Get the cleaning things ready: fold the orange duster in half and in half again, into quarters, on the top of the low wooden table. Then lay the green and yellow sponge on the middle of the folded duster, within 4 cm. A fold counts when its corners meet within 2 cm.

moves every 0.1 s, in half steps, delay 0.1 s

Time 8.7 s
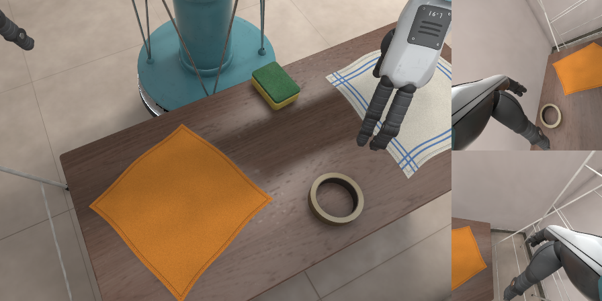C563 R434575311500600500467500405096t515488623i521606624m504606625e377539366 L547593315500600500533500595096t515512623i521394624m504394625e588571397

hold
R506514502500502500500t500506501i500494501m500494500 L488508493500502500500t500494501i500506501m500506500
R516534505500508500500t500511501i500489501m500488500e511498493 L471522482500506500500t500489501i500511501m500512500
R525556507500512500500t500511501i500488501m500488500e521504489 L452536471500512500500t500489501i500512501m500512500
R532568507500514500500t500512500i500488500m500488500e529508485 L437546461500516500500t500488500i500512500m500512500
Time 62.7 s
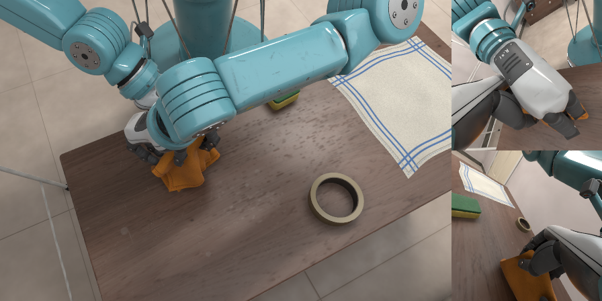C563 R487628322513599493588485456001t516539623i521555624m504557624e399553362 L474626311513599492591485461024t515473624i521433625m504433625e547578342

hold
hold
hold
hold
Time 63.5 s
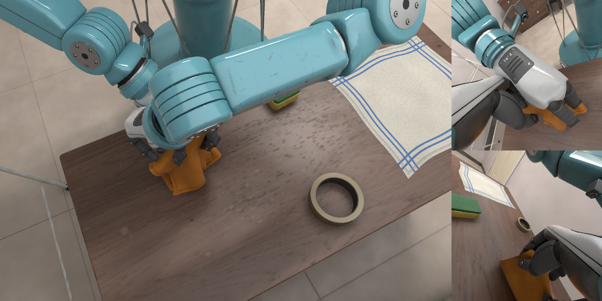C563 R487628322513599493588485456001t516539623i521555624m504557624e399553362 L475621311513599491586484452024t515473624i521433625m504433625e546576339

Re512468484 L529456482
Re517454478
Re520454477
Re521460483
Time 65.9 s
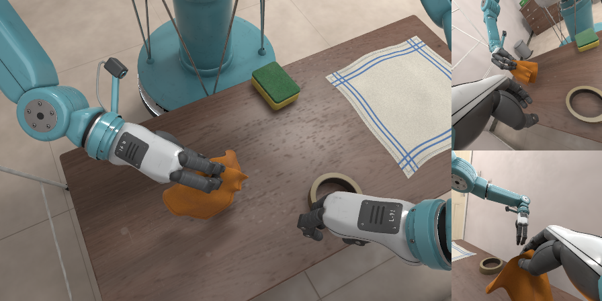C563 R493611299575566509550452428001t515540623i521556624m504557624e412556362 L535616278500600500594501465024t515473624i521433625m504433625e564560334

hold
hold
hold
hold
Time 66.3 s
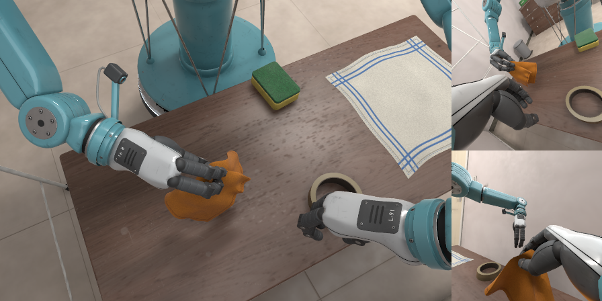C563 R494611298577563508548451427001t515540623i521556624m504557624e414558362 L535616278500600500594500465024t515473624i521433625m504433625e565560334

hold
hold
hold
hold
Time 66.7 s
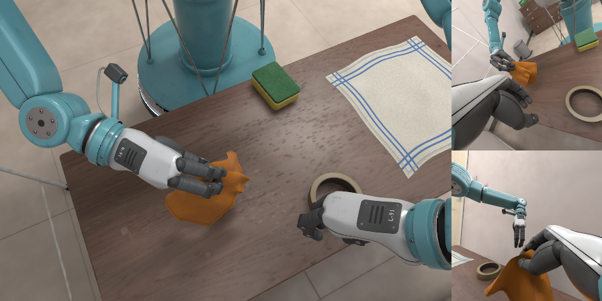C563 R494611298577563508548451427001t515540623i521556624m504557624e414558362 L535616278500600500594500465024t515473624i521433625m504433625e565560334

hold
hold
hold
hold
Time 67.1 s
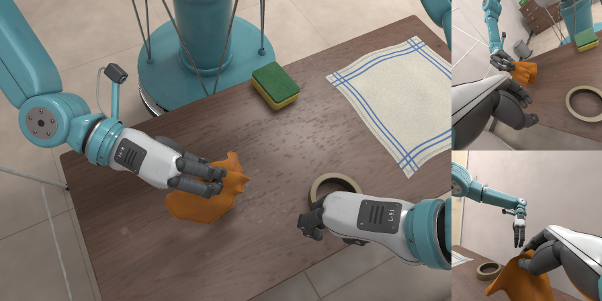C563 R494611298577563508548451427001t515540623i521556624m504557624e414558362 L535616278500600500594500465024t515473624i521433625m504433625e565560334

hold
hold
hold
hold
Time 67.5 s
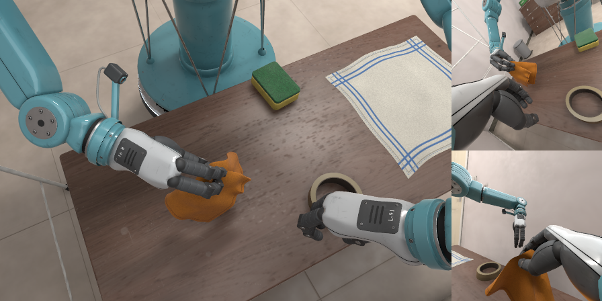C563 R494611298577563508548451427001t515540623i521556624m504557624e414558362 L535616278500600500594500465024t515473624i521433625m504433625e565560334

hold
R498512509485500496500
R494524518472500491500t501510497i500493498m500497499
R489528527466500489500i500492498
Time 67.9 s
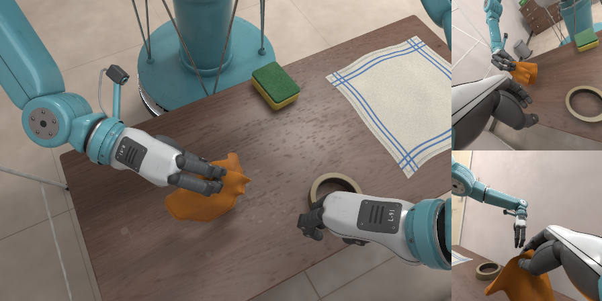C563 R494613299578562504547445431001t515540623i521556624m504557624e413559363 L535616278500600500594500465024t515473624i521433625m504433625e565560334

R487526536466500489500t501510496i499492497m500496499
R485522542470500490500t501511496i499491497
R484520543475500490500
R484518543485500493500m501496498
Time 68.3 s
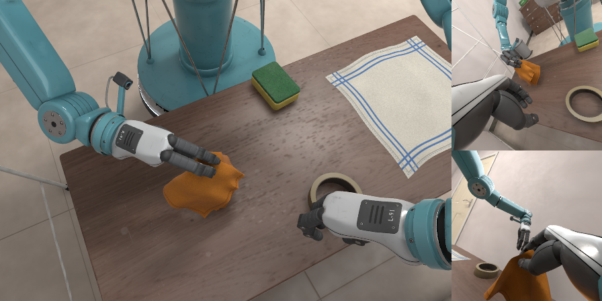C563 R491618306583555490542427445001t515540623i521556625m504556625e410569370 L535616278500600500594500465024t515473624i521433625m504433625e565560334

R484520543492500497500e467516520
R485520542e469508514
R486518537498500499500t501512496e474506510
R492510524498500499500
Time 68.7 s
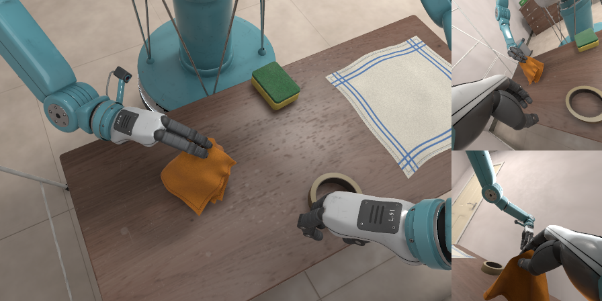C563 R488622315584553487540423450001t516540623i521555625m505556625e403573374 L535616278500600500594500465024t515473624i521433625m504433625e565560334

hold
Ri499490496m500496498
hold
hold
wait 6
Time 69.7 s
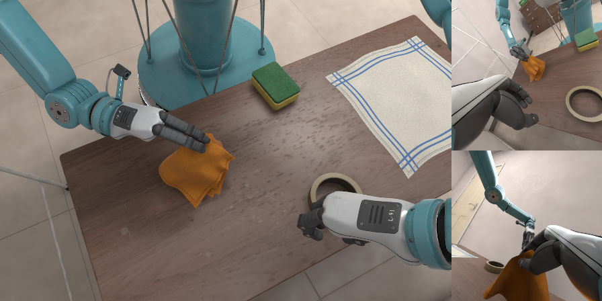C563 R487622317584552486540423450001t516540623i521556625m505556625e401574375 L535616278500600500594500465024t515473624i521433625m504433625e565560334

R493512512496498499500
R484524523492498497500
R480530530491500495500
R478530531489500494500
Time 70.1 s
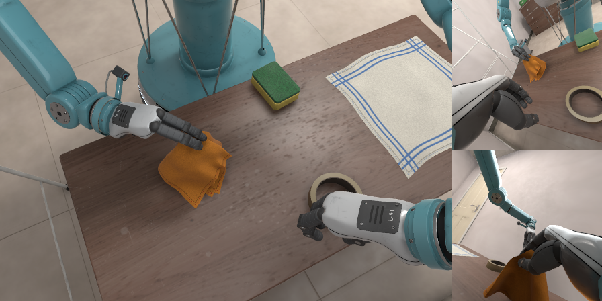C563 R485626320585550485539421453001t516540623i521556625m505556625e401575377 L535616278500600500594500465024t515473624i521433625m504433625e565560334

R478526531491500495500
R477522533492500497500
R474518533497500500500
R473514535503498502500
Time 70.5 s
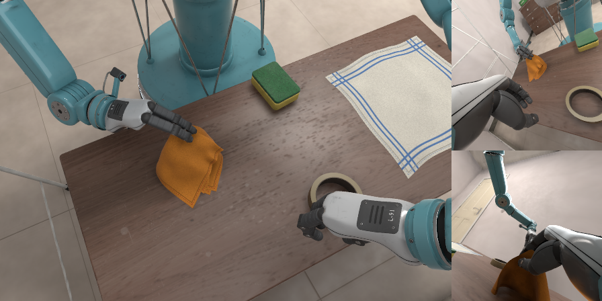C563 R480631327586547482536417458001t516540623i521556625m505556625e400579382 L535616278500600500594500465024t515473624i521433625m504433625e565560334

R474510533506498502500
R477508530506500502500
R485506519
R495502509
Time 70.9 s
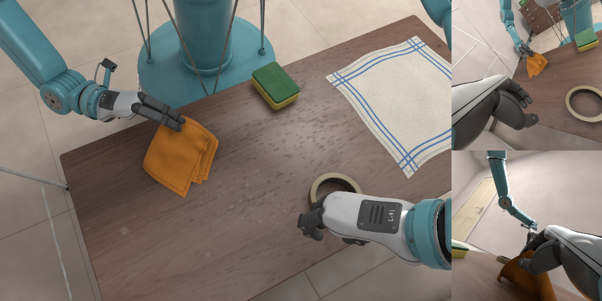C563 R475633333585549484538419455001t516540623i521556625m505556625e392580386 L535616278500600500594500465024t515473624i521433625m504433625e565560334

hold
R500500500
hold
R499504502504500501500
R494514508510500503500
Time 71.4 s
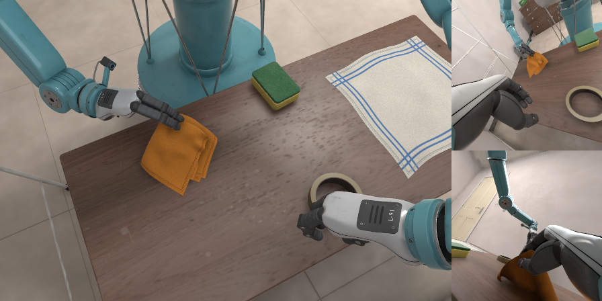C563 R474633334585549484538419455001t516540623i521556625m505556625e391580386 L535616278500600500594500465024t515473624i521433625m504433625e565560334

R489520511516500505500e489492494
R489524514518500506500e489490491
R487524513519500507500
R489524511522500507500
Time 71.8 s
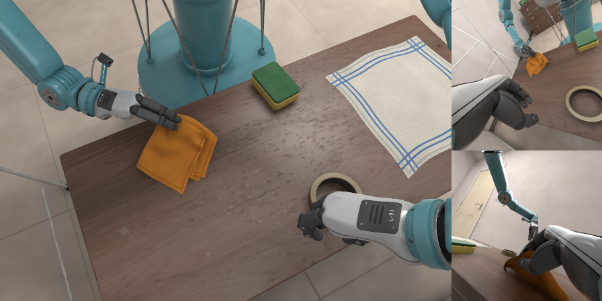C563 R472638337583554490541427446001t516540623i521556625m505556625e390579385 L535616278500600500594500465024t515473624i521433625m504433625e565560334

R491524511524500508500
R493524509524500508500
R492518507519500507500
hold
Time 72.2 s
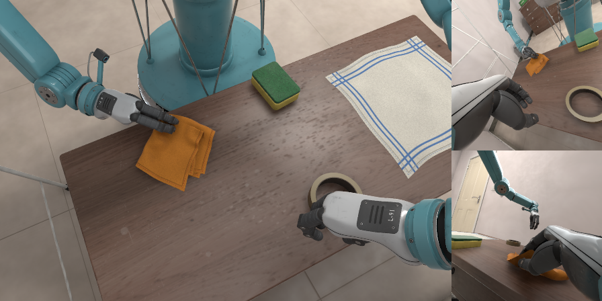C563 R470643339580560500545439435001t515540623i521555625m505556625e388577385 L535616278500600500594500465024t515473624i521433625m504433625e565560334

R499502502
hold
hold
R499500502 Lt500499500i500501500m500501500
R498500503t501508497i500495498m500499499 Lt500495500i500505500m500505500
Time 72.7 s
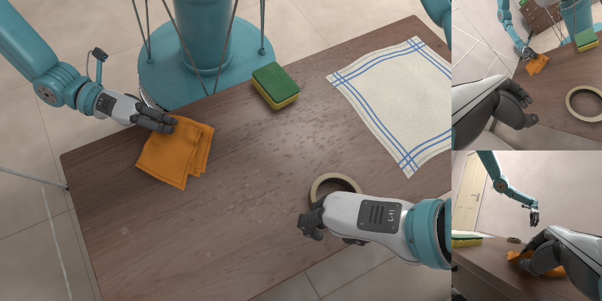C563 R470643339580561501546441433001t515540623i521555625m505556625e387577384 L535616278500600500594500465024t515473624i521433625m504433625e565560334

R496502505t500494500i500507500m499509501
R496502505t500481501i500517501m499516501 Lt500495500i500505500m500505500
R495500506t500477501i500518500m500514500 Lt500496500i500505500m500505500
R495498509i500514500m500512500 L496502502t500496500i500505500m500505500
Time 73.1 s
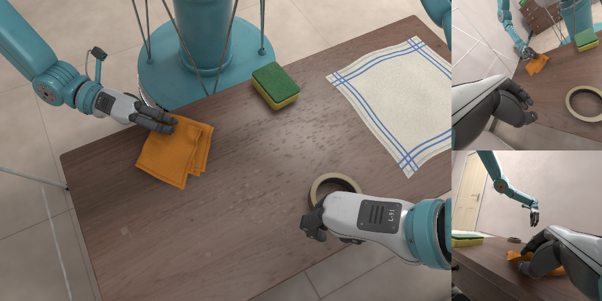C563 R469644340580561501546441433022t515529624i521566626m504568625e387577385 L535616278500600500594500465013t516467624i521439625m504439625e565560334

R493498509 L482506514t500496500i500505500m500505500
R490500513t499495500 L465512529t500495500i500506500m500505500
R488498516t499495501 L451516540t500495500i500506500m500505500
R487496517 L445518546t499495500i500505500m500505500
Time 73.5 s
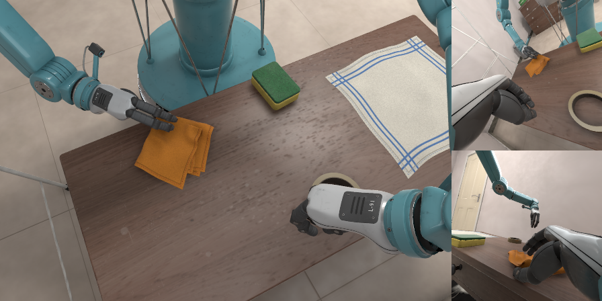C563 R468643343580561501546441433041t516520624i521576625m504576625e384576386 L530618282500600500594500465002t516462625i521445626m504445625e566562336

R487492517t499496501 L441518548m500502500e514520528
R485484519t499497500 L441520548t500495498i499505498m500502499
R485468516t499500500 L442520549t501492498i499506498m500503499
R479454514500500500500t500501500 L441520548t501496499i500504499m500502500
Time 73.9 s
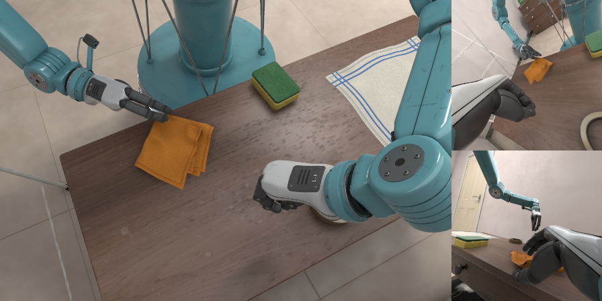C563 R464641347579561501546441433046t515515625i521576625m504576625e379575389 L517622292501600500594499465000t515459624i521449626m504449625e568567342

R467446507501506508500t500502500 L441518548t501496499m500501500
R452444503502514517500 L441518548i500503499
R441448498502518524500 L441520548t500497499
R435456493500520526500 L441520548
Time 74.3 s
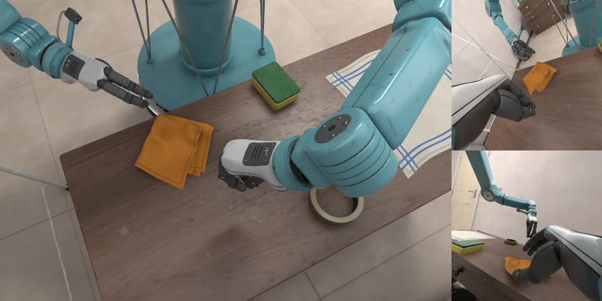C563 R456630348574567496546446429044t515517625i521576625m504576625e366568394 L505626302500600500594500465000t515459625i522450626m504450625e567572346

R433460489502520527500 L439520544499498502500t501496499
R435462490502520527500 L439522544t501496499
R445468490502518524500 L437522542500498500500
R455476493501514518500 L439522539500496500500t501497499i500501500
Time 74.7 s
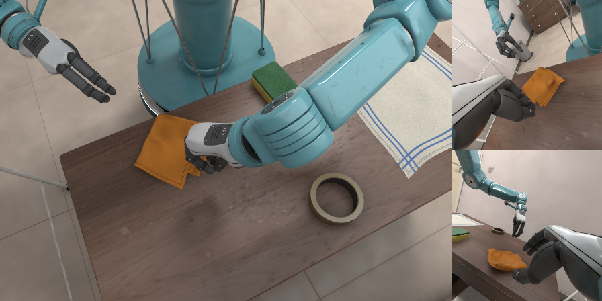C563 R442622345558581487545456422044t515517625i521576625m504576625e355562409 L492630311500600500594500466000t514459625i521450625m504450625e564577349

R474488495500508510500 L446520534
R490496497 L456516527
L475508513t500496499m500501500
L492502504
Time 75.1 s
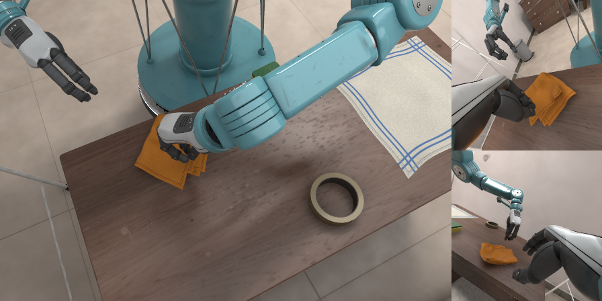C563 R437619344551584485543459420044t515517625i521576625m504576625e353563417 L481634318500600500594500467000t515459625i522449626m504450625e558581351

hold
hold
Lt501497499
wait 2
Li499503499
L499504502
L491514505
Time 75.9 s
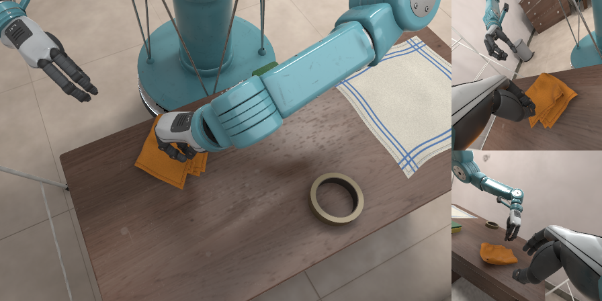C563 R437619344552584485543459420044t515517625i521576625m504576625e353563417 L481634318500600499594500467000t515459625i521449626m504450625e557582351

L481528511
L477538513
L479540511500498500500
L487536507
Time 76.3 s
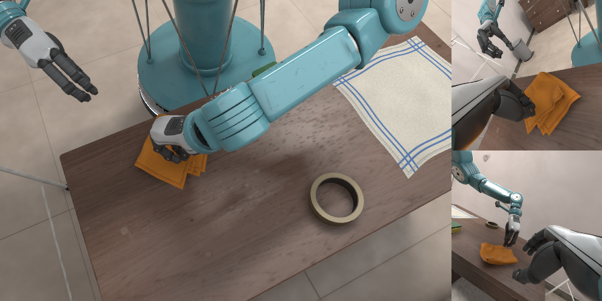C563 R437619344552584485543459420044t515517625i521576625m504576625e353563417 L477640320500600500594500467000t515459625i521449626m504450625e554584352

L495526504
hold
L500504500
hold
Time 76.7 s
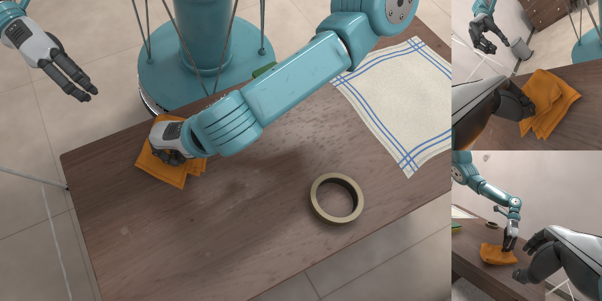C563 R437619344552584485543459420044t515517625i521576625m504576625e353563417 L476645321500600500595500468000t515459625i521449626m504450625e552585354

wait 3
L500500500
L500502500
hold
L500504500
Lt501492498i499507498m500502499
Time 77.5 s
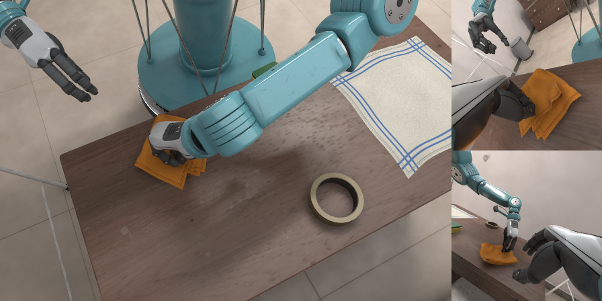C563 R437619344552584485543459420044t515517625i521576625m504576625e353563417 L476645321500600500595500468000t515459625i521449626m504450625e552585354

hold
hold
L500502500
hold
hold
L500502500
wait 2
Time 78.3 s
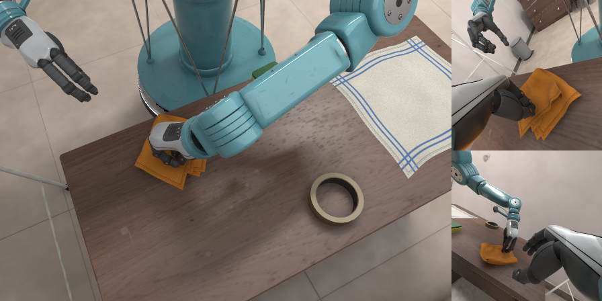C563 R437619344552584485543459420044t515517625i521576625m504576625e353563417 L476646321500600500595500468000t514459625i521451625m504451625e552585354

L500502500
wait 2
L502502501
L506502505
L509502507
L513502510
L515502509
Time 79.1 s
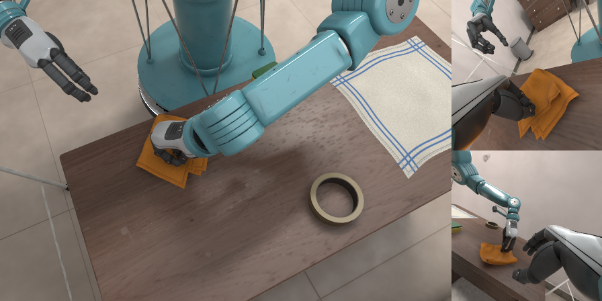C563 R437619344552584485543459420044t515517625i521576625m504576625e353563417 L477646321500600499595500468000t514459625i521451625m504451625e553585354

L513502510
L511502509
hold
hold
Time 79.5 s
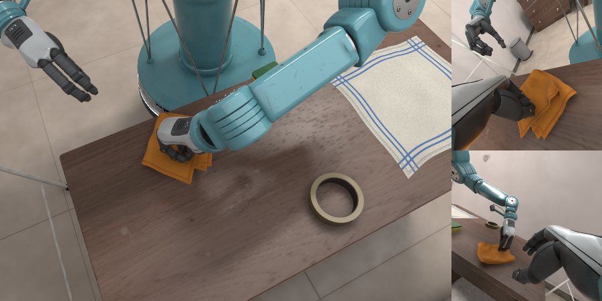C563 R437619344552584485543459420044t515517625i521576625m504576625e353563417 L479646323500600499595500468000t514459625i521451625m504451625e556585356

hold
L500490500t502493498i500504499m500500499
L502480501500498500500t502502499i501495501m500492501
L502472504500484500500t502515500i501481501m500483502
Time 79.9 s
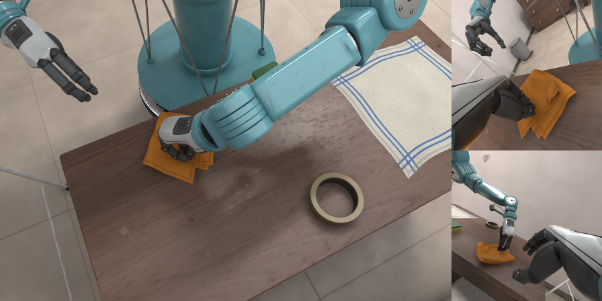C563 R437619344552584485543459420044t515517625i521576625m504576625e353563417 L480645324500600500595500468000t514459625i521451625m504451625e556585356

L504470511502470501500t501520500i500478500m500475501
L506472512502464501500t500521500i499480499m500482499
L507478513500464500500i499488499m500489499
L507486511500462500500
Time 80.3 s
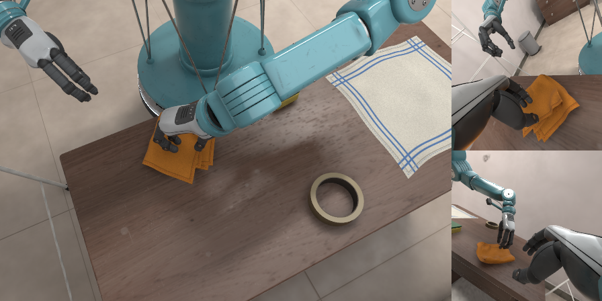C563 R437619344552584485543459420044t515517625i521576625m504576625e353563417 L480639325500600500599500485032t515476625i521429626m504428626e561584360

L505492509500462500500
L505496509500462500500
L504498511500462500500
L504500511500464500500
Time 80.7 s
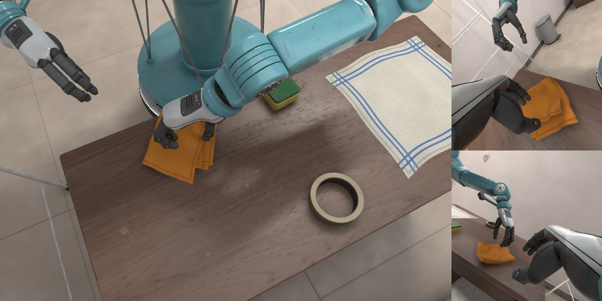C563 R437619344552584485543459420044t515517625i521576625m504576625e353563417 L482637327500600500599500513043t515482624i521424625m504424625e565586368

L504500511500464500500
L506500512500462500500
L507498511500462500500
L504498511500462500500
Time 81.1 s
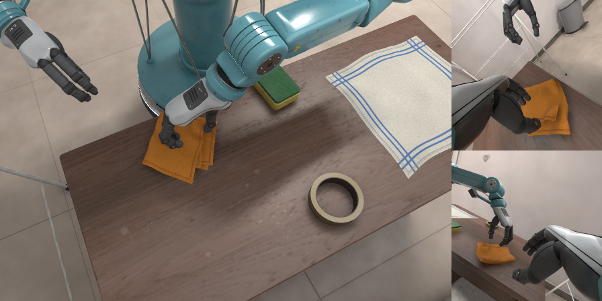C563 R437619344552584485543459420044t515517625i521576625m504576625e353563417 L483637330500600500592500540044t515483624i521424625m504424625e565588378

L504500511498464499500
L507500511498464499500
L506500512500462500500
L504502511500462500500
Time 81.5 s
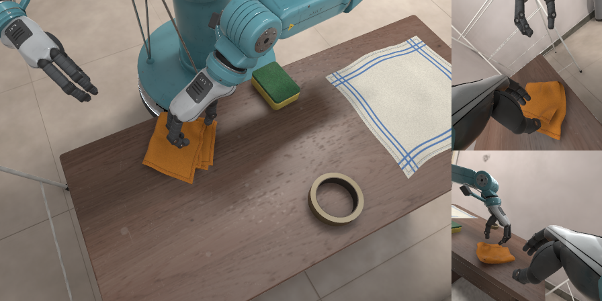C563 R437619344552584485543459420044t515517625i521576625m504576625e353563417 L484636332500600500578500563044t515483624i521424625m504424625e561591390

L504502511501462498500
L507502508498462499500
L504506508498466499500
L504518508500476500500e477500533
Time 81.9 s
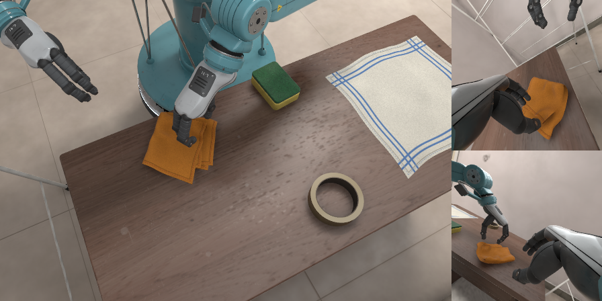C563 R437619344552584485543459420044t515517625i521576625m504576625e353563417 L485637334499600500557500582044t515483624i521424625m504424625e553593402

L502526507500488500500e493498515
L501520506e501498506
L500508503
L500500500500500500500
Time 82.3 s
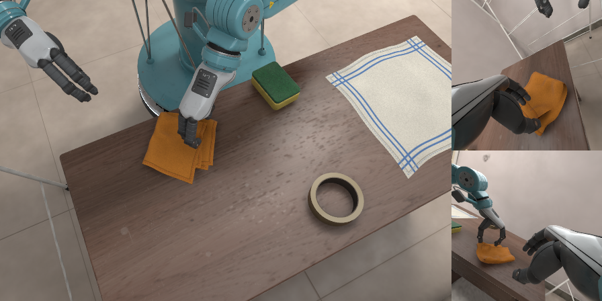C563 R437619344552584485543459420044t515517625i521576625m504576625e353563417 L486641336500600500547500588044t515483624i521424625m504424625e550593407

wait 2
L500500500
L500502500
L500508500
L498514499
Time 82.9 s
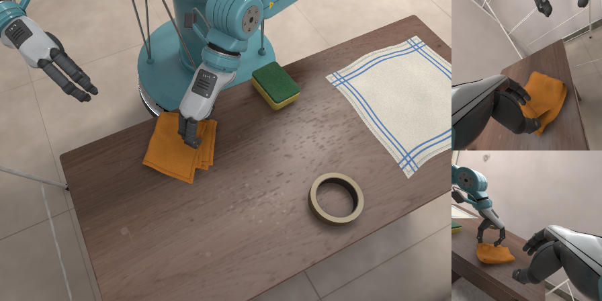C563 R437619344552584485543459420044t515517625i521576625m504576625e353563417 L486641336499600500547500588044t515483624i521424625m504424625e550593407

L498516499
L500514500
L500508500
hold
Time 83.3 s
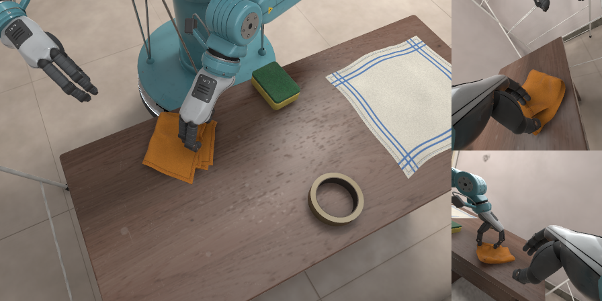C563 R437619344552584485543459420044t515517625i521576625m504576625e353563417 L486644335499600500547500588044t515483624i521424625m504424625e550593407

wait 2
L502500501t500494500i500505500m500506500
L502500504t500489500i500511500m500511500
L504500505t500495500i500503500m500501500
L502500504t500499500i500501500m500501500
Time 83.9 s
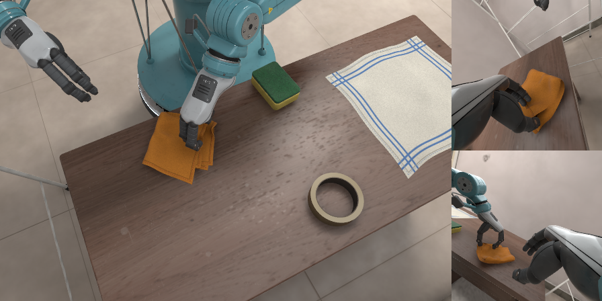C563 R437619344552584485543459420044t515517625i521576625m504576625e353563417 L486644336500600500547500588034t515478624i521429625m504429625e550593407

L502500504t500497500i500504500m500503500
L504500505t500494499i500506499m500504499
L504500505t500499500i500502500m500502500
L502500504t500498500i500502500m500501500
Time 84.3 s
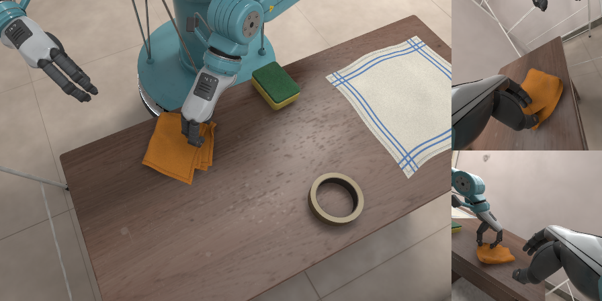C563 R437619344552584485543459420044t515517625i521576625m504576625e353563417 L486644337500600500547500588025t515473624i521434625m504433625e551593408

Lt501492498i500505499m500503499
Lt502484495i500511497m500506498
Lt501485495i500510497m500506498
Lt500493498i500505498
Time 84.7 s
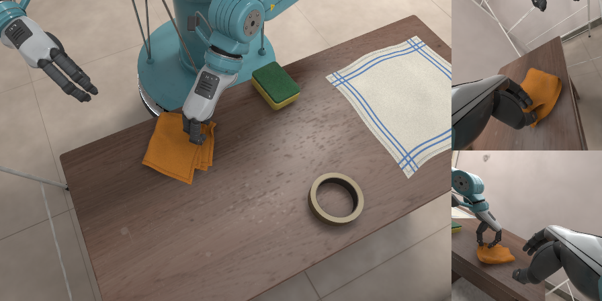C563 R437619344552584485543459420044t515517625i521576625m504576625e353563417 L487644337500600500547500588012t516465622i521440624m504436624e551593409

Lt499502501i500499500m500501500
Lt500502502i500499501
L503498502t500500501i500501501m500501501
L506498502t500497500i500503500
L509498502t500496499i500504499m500503500
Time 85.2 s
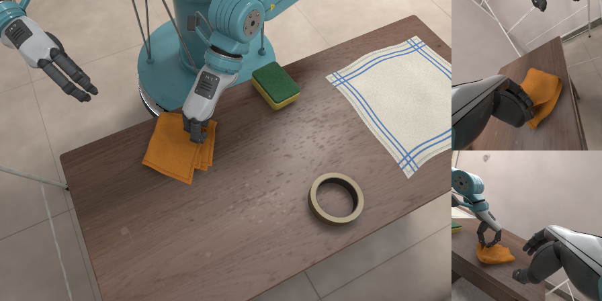C563 R437619344552584485543459420044t515517625i521576625m504576625e353563417 L487644337499600500547500588004t516460622i521443624m504439624e551593409

L509498502t500496499i500504499
L509498502t500496499m500503499
L509498502
L506498502t500496499i500504499
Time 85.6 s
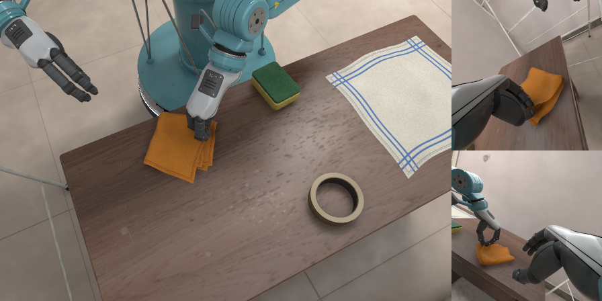C563 R437619344552584485543459420044t515517625i521576625m504576625e353563417 L489644338499600500547500588000t516459622i521445624m504442624e553592409

Lm500501500
Lt500495499
Li499505498m500501500
Lm500501500
Lt500495498m500501500
Li500506498m500501500
R509504495501498506500t500501500
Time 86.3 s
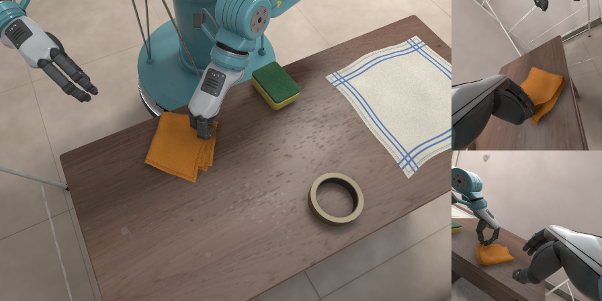C563 R437619344552584485543459420044t515517625i521576625m504576625e353563417 L489643338500600500547500588000t516458622i521444624m504445623e554592410

R525510481499490514500t500506499i500497500m500498500
R540516468500482523500t500502500i500499500
R546518460501480528500t500502500i500499500m500499500e528498411 Lt501494498
R552520459500480530500t500505499i500497499m500498499e536494404
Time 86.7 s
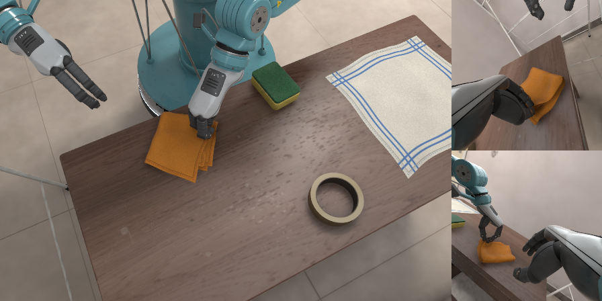C563 R441622341545589488552463423039t515520624i521574625m504575625e356565410 L489643338500600500547500588000t516458622i521445624m504445623e554592410

R552520459500478530500t500501500i501500500m500499500e543484399
R552520459500478530500t500504499i500498500m500498500e551474398 Lm500501500
R552520459500478530500t500498501i500500501e560464397
R552522459500478530500t500498500e569452394
